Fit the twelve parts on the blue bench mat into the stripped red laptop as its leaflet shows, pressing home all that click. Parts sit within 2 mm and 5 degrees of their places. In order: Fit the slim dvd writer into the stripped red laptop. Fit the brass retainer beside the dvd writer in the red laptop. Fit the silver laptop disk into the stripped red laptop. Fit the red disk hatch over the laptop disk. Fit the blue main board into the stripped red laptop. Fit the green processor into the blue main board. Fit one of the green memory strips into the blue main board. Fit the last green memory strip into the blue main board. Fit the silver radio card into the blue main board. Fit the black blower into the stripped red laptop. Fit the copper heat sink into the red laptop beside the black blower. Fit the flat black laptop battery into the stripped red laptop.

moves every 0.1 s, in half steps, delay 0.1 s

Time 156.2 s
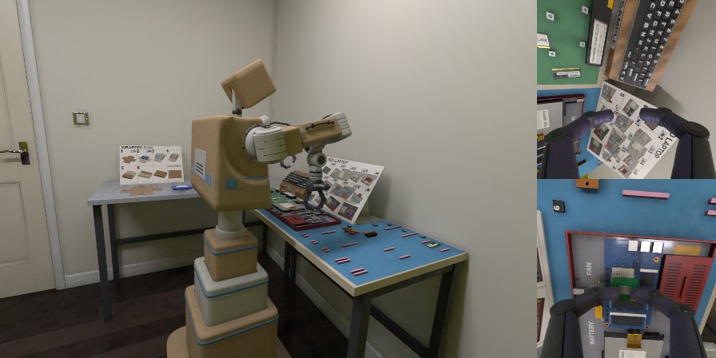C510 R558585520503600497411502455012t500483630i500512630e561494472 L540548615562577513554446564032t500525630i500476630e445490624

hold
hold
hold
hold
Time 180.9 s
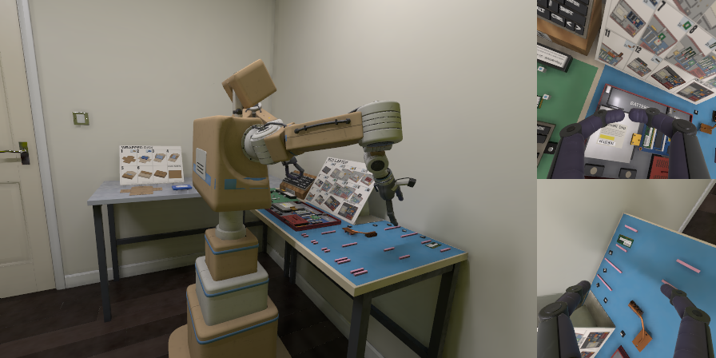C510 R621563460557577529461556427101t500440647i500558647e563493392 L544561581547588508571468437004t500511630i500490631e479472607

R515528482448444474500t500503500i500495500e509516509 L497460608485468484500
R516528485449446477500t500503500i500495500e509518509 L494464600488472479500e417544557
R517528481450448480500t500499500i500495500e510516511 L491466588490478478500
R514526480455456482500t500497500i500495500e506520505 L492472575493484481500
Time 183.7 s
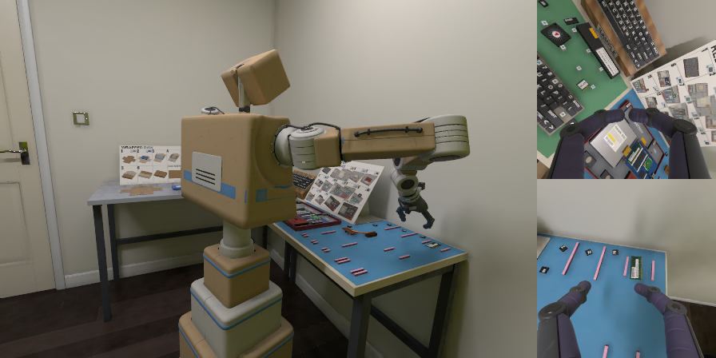C510 R643575463555575536555500416062t500440646i500518647e599500388 L518548596557577528582444487004t500511630i500490631e424483580

Ri500495500
Ri500495500
Ri500495500
Ri500494500
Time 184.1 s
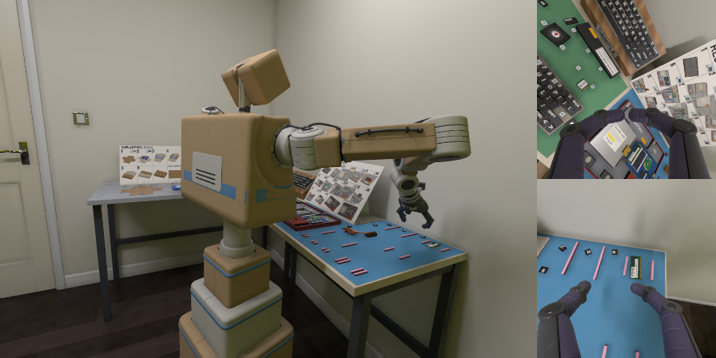C510 R643575462555575536555500416056t500440646i500513647e598500388 L518548596557577528582444487004t500511630i500490631e425483580

Ri500494500
Ri500494500
Rt500512500i500494498
Rt500525499i500481490
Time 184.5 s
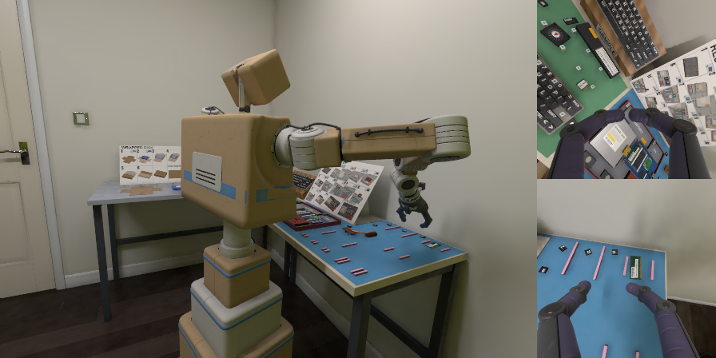C510 R643575462555575536555500416049t500440646i500506647e598500388 L518548596557577528582444487004t500511630i500490631e424483580

R503498500t500511499i500499500
R513500503t500505499
R528504510t500505500
R548510517t500505500
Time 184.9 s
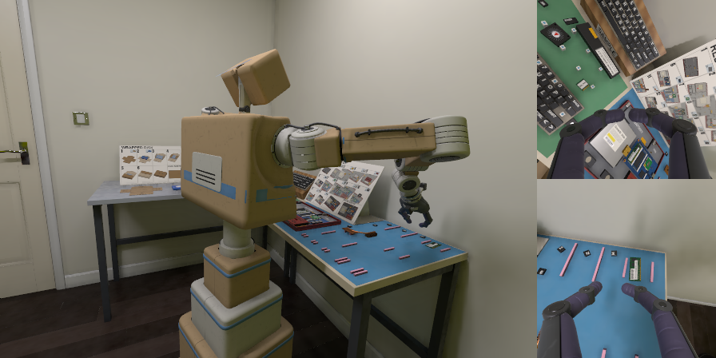C510 R645576463555575536555500416029t500456646i500502646e599500388 L518548596557577528582444487004t500511630i500490631e424483580

R564518519500502500500t500505500
R577520520t500505500
R580516519501502498500t500505500
R568512518t500505500
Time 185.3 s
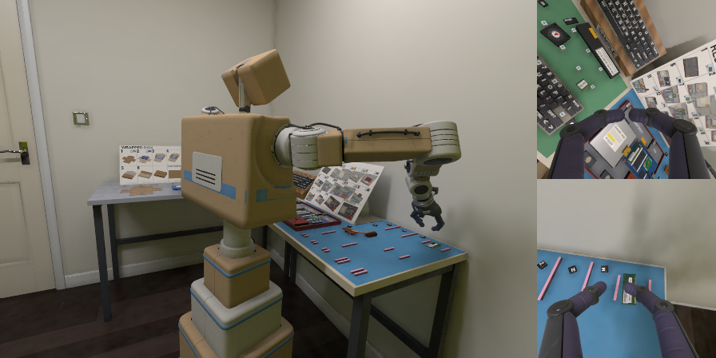C510 R660580468555576535554500416023t500464646i500504647e601503397 L519548596557577528582445487004t500511630i500490631e425483580

R548508514t500505500
R532504508t500505500
R516502506t500505500
R504506501t500505500
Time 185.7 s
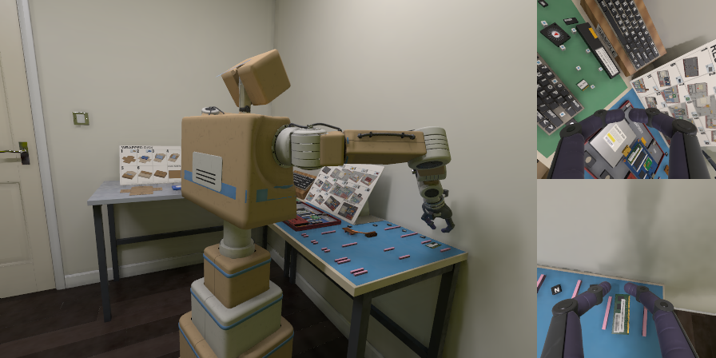C510 R670582471555576535553501415017t500470646i500504647e602506406 L519548596557577528582444487004t500511630i500490631e424483580

R500508500t500505500
R498506499t500505500
R498506499t500505500
R497506497t500505500
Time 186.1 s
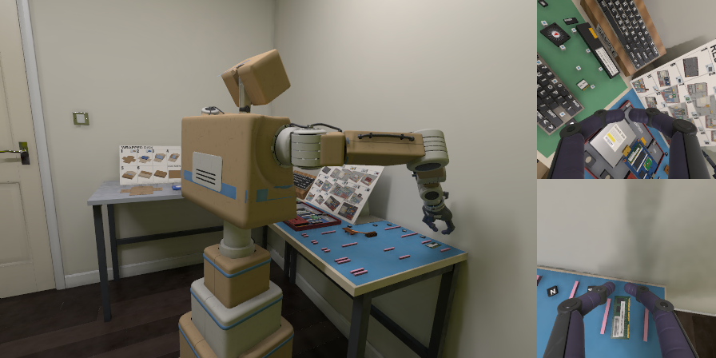C510 R671584471555575535553500415011t500476646i500504647e602508407 L518548596557577528582444487004t500511630i500490631e424483580

R497504497t500505500
Rt500505500
R498498499t500505500
Rt500505500
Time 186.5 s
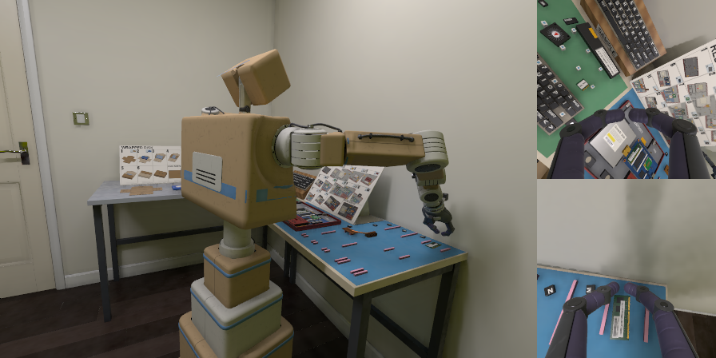C510 R671586471556575535553500415005t500483646i500504647e602508407 L518548596557577528582444487004t500511630i500490631e424483580

Rt500505500
Rt500505500
Rt500505500
Rt500505500
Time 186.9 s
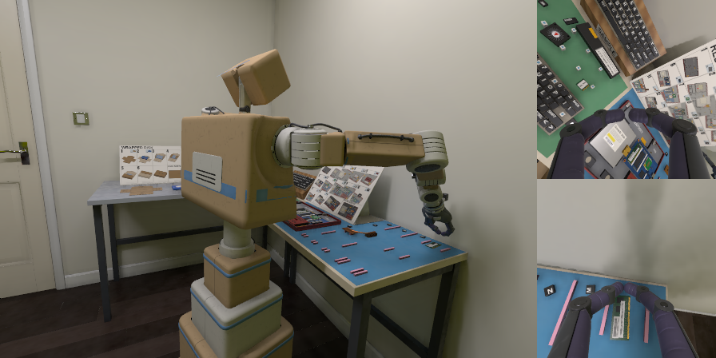C510 R671586471556575535553500415000t500489646i500504647e602509407 L518548596557577528582444487004t500511630i500490631e424483580

Rt500505500
Rt500503499i500496498
Rt500514493i500478488
R497504503t500524485i500464475
R499514507t500529480i500459466
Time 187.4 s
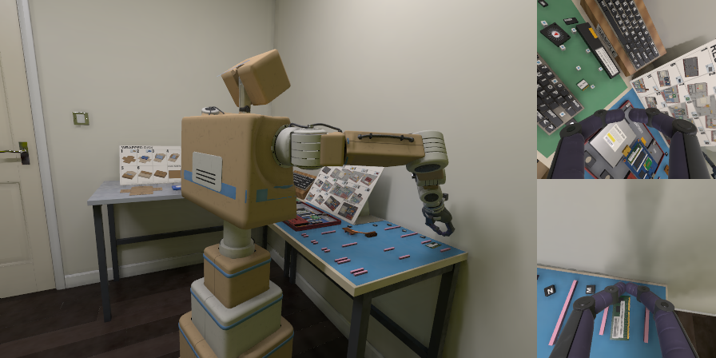C510 R671586471556575535553500415000t500492646i500504646e602509407 L518548596557577528582444487004t500511630i500490631e424483580

R498524509i500460467
R496530507500498500500
R496524505t500527482
R497514500
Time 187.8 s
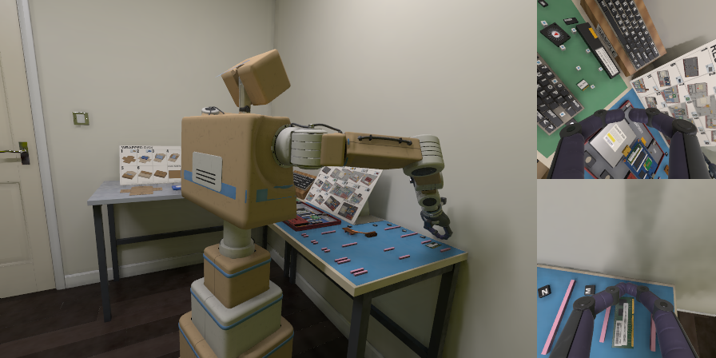C510 R671591473555575536554500416000t500494645i500503646e601512410 L518548596557577528582444487004t500511630i500490631e424483580

R497506497
R497500497
hold
hold
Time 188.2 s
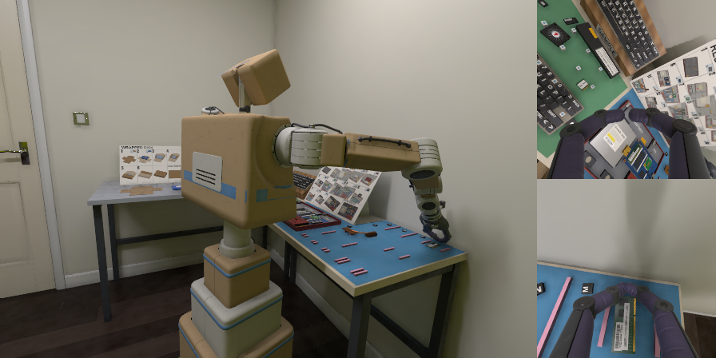C510 R671594473555575536554500416000t500494645i500503646e601513411 L518548596557577528582444487004t500511630i500490631e424483580

R491496495
R484496492
R479498488
R476500482
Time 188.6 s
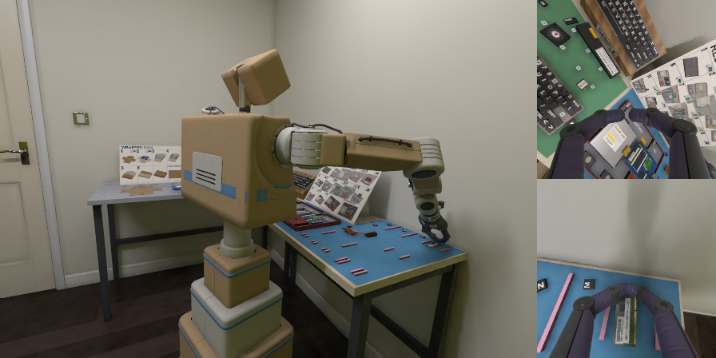C510 R669594472555575536554500416000t500494645i500503646e601513409 L518548596557577528582444487004t500511630i500490631e424483580

R474500481
R474498484
R473496486
R474496484t500525485i500463472
